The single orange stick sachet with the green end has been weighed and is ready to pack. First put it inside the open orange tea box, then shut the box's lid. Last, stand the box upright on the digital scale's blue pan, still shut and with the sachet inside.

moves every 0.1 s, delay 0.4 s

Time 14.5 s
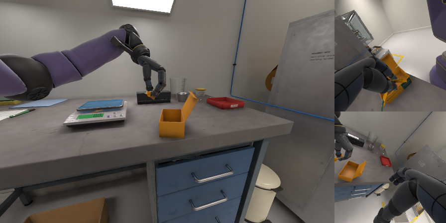C518 R533468288500600500549500587083t517489604i526592607m507592607e586441231 L491515343495597477402500522000t517468607i526454608m507454608e427502311

hold
hold
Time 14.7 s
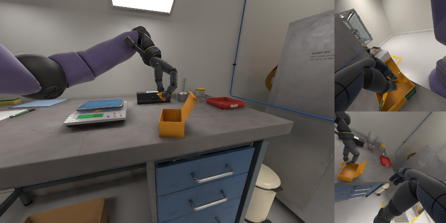C518 R533468288500600500549500587083t517489604i526592607m507592607e586441231 L500516341493596473403500522000t517468607i526454608m507454608e434502312

hold
hold
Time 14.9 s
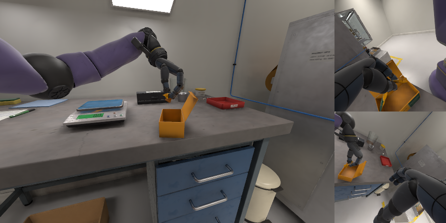C518 R533468288500600500549500587083t517489604i526592607m507592607e586441231 L503517340493596472403500522000t517468607i526454608m507454608e437502312

hold
hold
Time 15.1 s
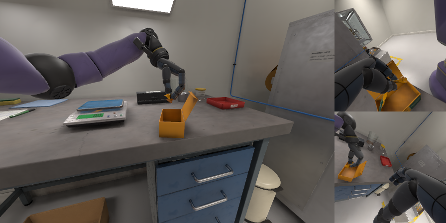C518 R533468288500600500549500587083t517489604i526592607m507592607e586441231 L504517340493596472403500522000t517468607i526454608m507454608e437502312

hold
hold
